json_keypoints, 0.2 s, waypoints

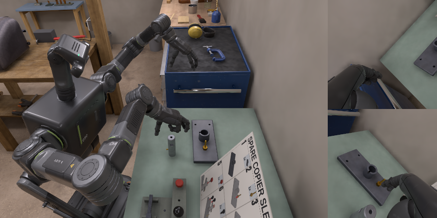R 437 77 968, 0 0 -100, 87 49 0, 96, tips 16 -11 123, 24 105 125, 6 105 125, -10 40 66, -21 39 60. L 393 430 1059, 0 0 -100, -100 0 0, 96, tips 15 12 123, 21 -106 124, 4 -106 125, -13 -107 122, -28 -104 102. Base. Camera 644 -535 1617, -27 72 -64, 95 31 -6
{"right": {"points": [436.6, 76.1, 1088.1, 385.8, 48.4, 968.0, 487.2, 104.8, 968.1], "thumb": [15.5, -11.1, 123.1], "index": [24.1, 105.1, 124.5], "middle": [6.0, 105.4, 124.7], "ring": [-10.1, 40.0, 66.4], "little": [-21.5, 39.0, 59.9]}, "left": {"points": [392.7, 430.2, 1178.5, 334.5, 430.0, 1058.6, 450.5, 430.0, 1058.4], "thumb": [15.1, 12.0, 123.1], "index": [21.1, -105.6, 124.2], "middle": [4.0, -106.2, 125.3], "ring": [-12.6, -106.9, 121.5], "little": [-28.2, -104.4, 102.2]}, "base": [0.0, 0.0, 0.000]}

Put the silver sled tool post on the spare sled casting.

{"right": {"points": [436.0, 76.9, 1062.9, 393.7, 54.1, 942.8, 478.6, 101.2, 943.1], "thumb": [14.5, 4.9, 124.1], "index": [24.1, 93.1, 125.5], "middle": [6.0, 92.4, 125.7], "ring": [-10.2, 40.0, 66.5], "little": [-21.2, 39.1, 60.0]}, "left": {"points": [392.8, 430.0, 1178.5, 334.5, 429.8, 1058.6, 450.5, 429.8, 1058.4]}}
